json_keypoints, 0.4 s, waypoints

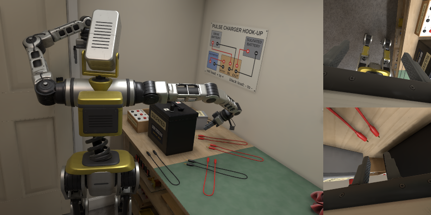R 260 -626 91, 40 57 -72, -82 57 0, 30. L 397 72 442, 0 0 -100, 0 -100 0, 110. Base. Camera -1110 -7 754, 91 -22 -35, -20 -98 7
{"right": {"points": [212.3, -694.0, 177.3, 280.5, -639.7, 91.2, 239.6, -611.3, 91.1]}, "left": {"points": [396.9, 71.8, 561.7, 396.9, 6.8, 441.7, 396.9, 136.8, 441.6]}, "base": [0.0, 0.0, 0.000]}

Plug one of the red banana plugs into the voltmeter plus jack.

{"right": {"points": [224.9, -675.6, 103.1, 291.4, -619.7, 16.6, 250.0, -592.0, 17.1]}, "left": {"points": [396.9, 71.9, 561.6, 396.9, 6.9, 441.6, 396.9, 136.9, 441.6]}}
